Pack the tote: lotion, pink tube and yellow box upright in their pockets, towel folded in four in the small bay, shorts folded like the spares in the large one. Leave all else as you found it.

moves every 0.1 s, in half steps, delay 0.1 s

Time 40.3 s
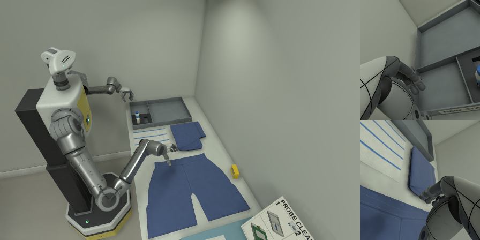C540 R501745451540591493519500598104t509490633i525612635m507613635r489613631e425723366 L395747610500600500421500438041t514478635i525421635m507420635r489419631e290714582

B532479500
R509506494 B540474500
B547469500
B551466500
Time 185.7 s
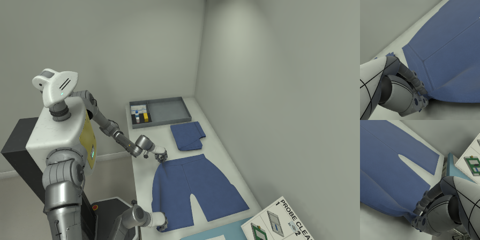C540 R488766355500600501596499527000t518547634i524564635m506564636r488558632e438689267 L482771462500600501403501474000t518452634i525436635m507438635r489441631e384736504

R504492501t503524489 Lt502477489
R500496502t503524489 Lt502477489
Rt503524489 Lt502477489
Rt503524489 Lt502477489
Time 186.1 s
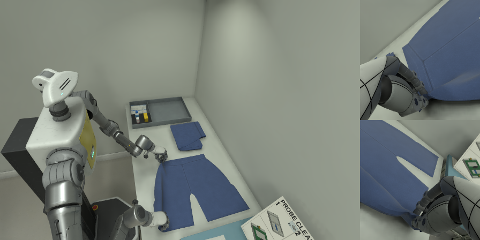C540 R490765355501600501596499528000t518547634i524564635m506564636r488558632e439688267 L482771462500600501403501474000t518452634i525436635m507438635r489441631e384736504

Rt503524489 Lt502477489
Rt503524489 Lt502477489
Rt503524489 Lt502477489
Rt503524489 Lt502477489
Rt503524489 Lt502477489
Rt503524489 Lt502477489
R500494502t503524489 L500498502t502477489
R507486503t503524489 L503496504t502477489
R513480505t503524489 L507492505t502477489
R522474508t503524489 L509488506t502477489e516494507
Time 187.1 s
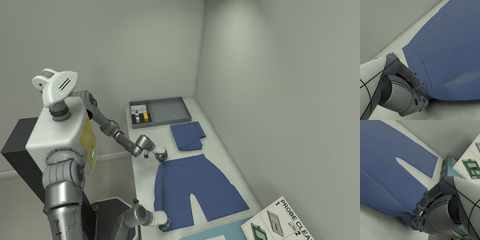C540 R491763355501600501596499528000t518547634i524564635m506564636r488558632e440687267 L483770463500600501403501474000t518452634i525436635m507438635r489441631e385735504

R529468510t503524489 L511486506t502477489e518492509
R531462512t503524489 L514484507t502477489
R535458513500500498500t503524489 L516484507t502477489
R540456514t503524489 L518482507t502477489
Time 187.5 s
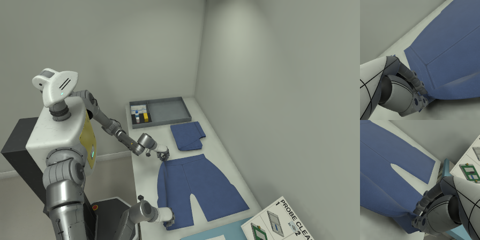C540 R499755358501600501596498528000t518547634i524564635m506563636r488558632e446684268 L486767464500600501403501474000t518452634i525436635m507438635r489441631e389734505

R540454514500500498500t503524489 L520480506t502477489
R542454516t503524489 L520480506t502477489
R542454516502500498500t503524489e537474511 L520480508500498500500t502477489
R542454514t503524489 L520478508t502477489
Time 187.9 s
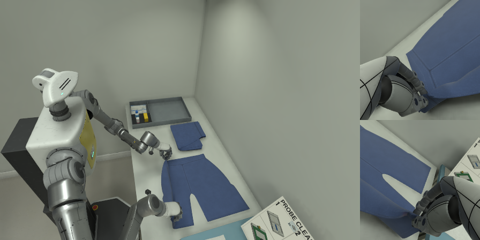C540 R507747360502600501596498528000t518547634i524564635m506563636r488558632e451681270 L490764465500600501403500474000t518452634i525436635m507438635r489441631e393733505

R541452512500500498500t503524489 L518478509t502477489
R541452512500500498500t503524489 L520478508t502477489
R542452514t503524489 L520478508t502477489
R544452514501500496500t503524489 L518480507t502477489
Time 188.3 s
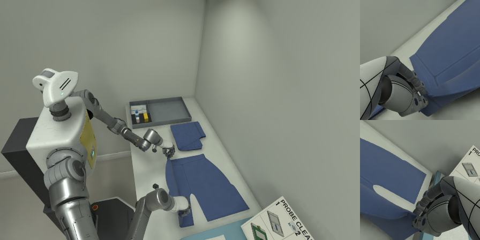C540 R516738363503600501596497528000t518547634i524564635m506564636r488558632e458675272 L495759466500600501404500473000t518452634i525436635m507438635r489441631e398732506

R543454512t503524489 L518480507t502477489
R541456512t503524489 L518480507t502477489
R539458512t503524489 L518482507t502477489
R535464513t503524489 L516482507t502477489
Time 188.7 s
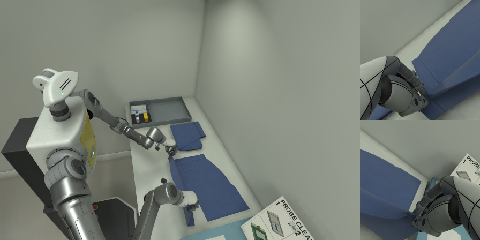C540 R526729365504600502596495528000t518547634i524564635m506564636r488558632e464671274 L500755467500600501404500473000t518452634i525436635m507438635r489441631e403731506

R529468512t503524489 L511486506t502477489
R525472511t503524489 L509488506t502477489
R520478508t503524489 L507488505t502477489
R514484507t503524489 L505490505t502477489e514492507
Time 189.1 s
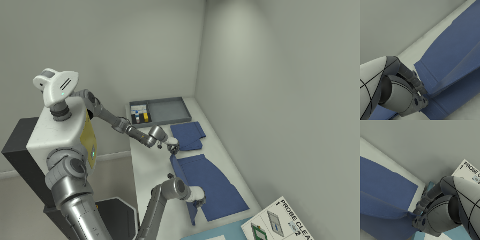C540 R533723368505600502596495528000t518547634i524564635m506564636r488558632e468669277 L503753468500600501404500473000t518452634i525436635m507438635r489441631e406729506

R509488504t503524489 L503494505t502477489
Rt503524489 Lt502477489
Rt503524489 Lt502477489
Rt503524489 Lt502477489
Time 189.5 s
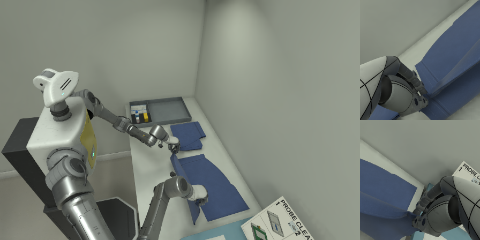C540 R535721368505600502596495528000t518547634i524564635m506564636r488558632e470668278 L504752469500600501404500473000t518452634i525436635m507438635r489441631e407728507

Rt503524489 Lt502477489
Rt503524489 Lt502477489
Rt503524489 Lt502477489
Rt503524489 Lt502477489
Rt503524489 Lt502477489
Rt503524489 Lt502477489
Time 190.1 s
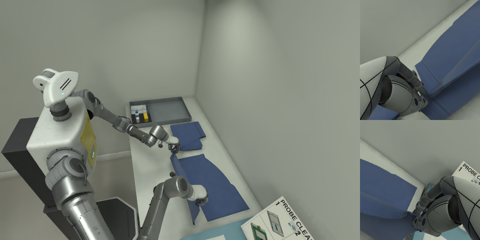C540 R535721368505600502596495528000t518547634i524564635m506564636r488558632e470668278 L504752469500600501404500473000t518452634i525436635m507438635r489441631e407728507

Rt503524489 Lt502477489 B506500500
Rt503524489 Lt502477489 B518500500
Rt503524489 Lt502477489 B530500500
Rt503524489 L507506505498500502500t502477489 B539500500
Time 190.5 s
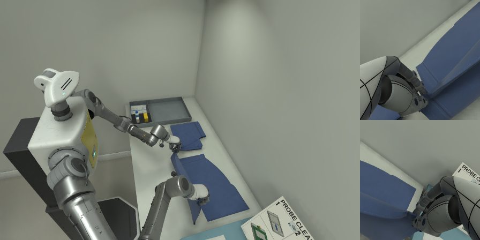C540 R538721369505600502596494528000t518547634i524564635m506564636r488558632e473668279 L507751470501600501404501473000t518452634i525436635m507438635r489441631e411728508

Rt503524489 L505504503t502477489 B544500500
Rt503524489 Lt502477489 B543500500
Rt503524489 Lt502477489 B537500500
Rt503524489 Lt502477489 B527500500
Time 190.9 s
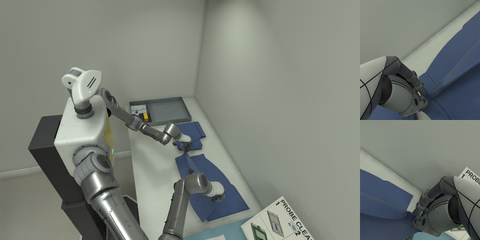C540 R558722374504600502596495528000t518547634i524564635m506564636r488558632e490668284 L527753475499600500404499473000t518452634i525436635m507438635r489441631e428728512

Rt503524489 Lt502477489 B514500500
R492494500t503524489 Lt502477489
Rt503524489 Lt502477489
Rt503524489 Lt502477489
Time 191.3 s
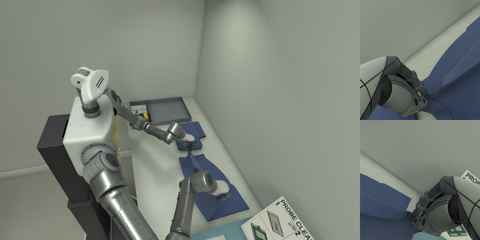C540 R562721375505600502596495528000t518547634i524564635m506564636r488558632e497668285 L531752476500600500404500473000t518452634i525436635m507438635r489441631e434728514

Rt503524489 Lt502477489
Rt503524489 Lt502477489
Rt503524489 Lt502477489
Rt503524489 Lt502477489
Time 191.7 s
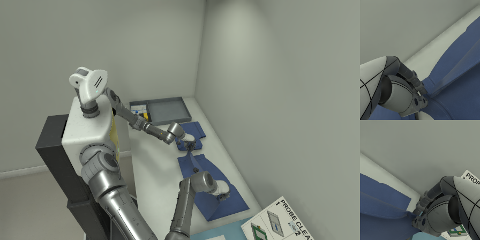C540 R562722375505600502596495528000t518547634i524564635m506564636r488558632e497668286 L531752476500600500404500473000t518452634i525436635m507438635r489441631e435728514

Rt503524489 Lt502477489
Rt503524489 Lt502477489
Rt503524489 Lt502477489
Rt503524489 Lt502477489
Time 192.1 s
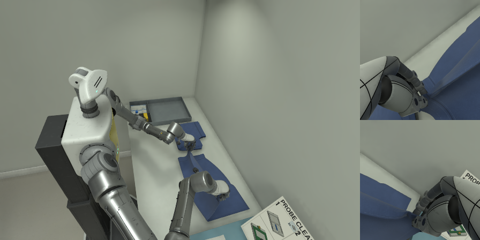C540 R562721375505600502596495528000t518547634i524564635m506564636r488558632e497668286 L531752476500600500404500473000t518452634i525436635m507438635r489441631e434728514

Rt503524489 Lt502477489
Rt503524489 Lt502477489
Rt503524489 Lt502477489
Rt503524489 Lt502477489
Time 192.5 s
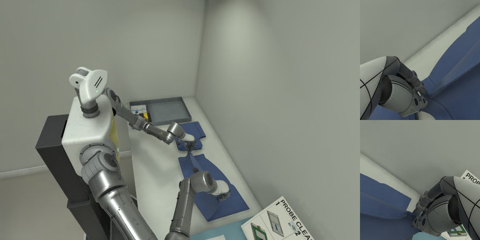C540 R562721375505600502596495528000t518547634i524564635m506564636r488558632e497668286 L531752476500600500404500473000t518452634i525436635m507438635r489441631e435728514

Rt503524489 Lt502477489
Rt503524489 Lt502477489
Rt503524489 Lt502477489
Rt503524489 Lt502477489
Rt503524489 Lt502477489
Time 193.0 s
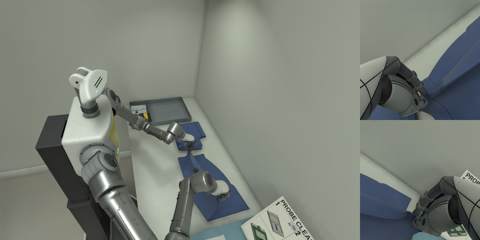C540 R562721375505600502596495528000t518547634i524564635m506564636r488558632e497668286 L531752476500600500404500473000t518452634i525436635m507438635r489441631e435728514

Rt503524489 Lt502477489
R503502504t503524489 L500500502t502477489
R509510504t503524489 L505502503t502477489
R518516507t503524489 L509506506498500502500t502477489
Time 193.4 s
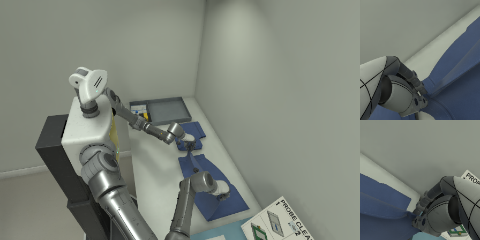C540 R563722376505600502596495528000t518547634i524564635m506564636r488558632e497668286 L531752476500600500404500473000t518452634i525436635m507438635r489441631e435728514

R524520507498500500500t503524489 L513508505499500504500t502477489
R527524511498500502500t503524489 L516510507499500504500t502477489
R531528512t503524489 L518512507499500504500t502477489
R535532513t503524489 L520514508499498504500t502477489
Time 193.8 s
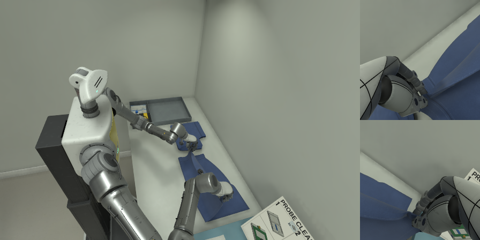C540 R569728378503600501596497528000t518547634i524564635m506564636r488558632e501673291 L535755477496600499404496473000t518452634i525436635m507438635r489441631e438727513

R541536512500500500500t503524489 L520514510499498504500t502477489
R544538514500500502500t503524489 L522516510499500504500t502477489
R544540514498500502500t503524489 L523516512497500505500t502477489
R544542515t503524489 L523516512497500505500t502477489
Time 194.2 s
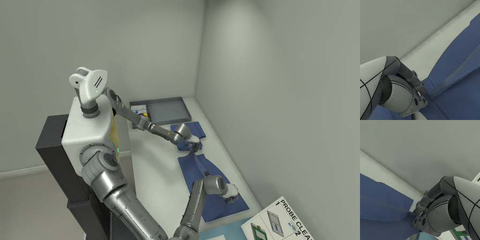C540 R578736380501600501596498528000t518547634i524564635m506564636r488558632e504677296 L539758479492600498404492473000t518452634i525436635m507438635r489441631e441726513

R544542515500500500500t503524489 L523514512499500504500t502477489
R544540515500500500500t503524489e523520544 L522516510499498504500t502477489
R544540514t503524489 L524516509499498504500t502477489
R544540515t503524489 L524516509497500505500t502477489
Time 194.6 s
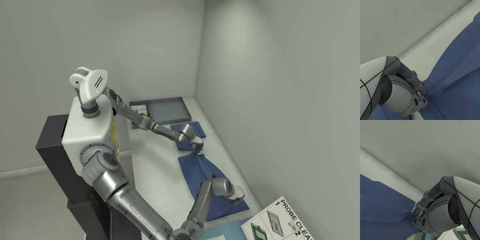C540 R588746383500600500596500529000t518547634i524564635m506564636r488558632e508682304 L545762481488599497405488472000t518452634i525436635m507438635r489441631e446725511

R544540515t503524489 L522516510497500505500t502477489
R542542516t503524489 L522516510499500504500t502477489
R540542516499498496500t503524489 L523516512499500504500t502477489
R542542516t503524489 L520516510499500504500t502477489
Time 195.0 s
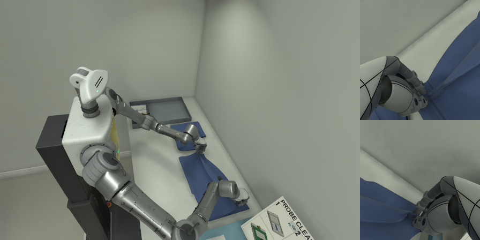C540 R598755386500600500596500529000t518547634i524564635m506564636r488558632e512687314 L550766482484599495405483472000t518452634i525436635m507438635r489441631e451722510

R546540515501500496500t503524489 L520516508499500504500t502477489
R544538514t503524489 L520518508499500504500t502477489
R539534510t503524489 L520516508499500504500t502477489
R533530510t503524489 L518514507499500504500t502477489
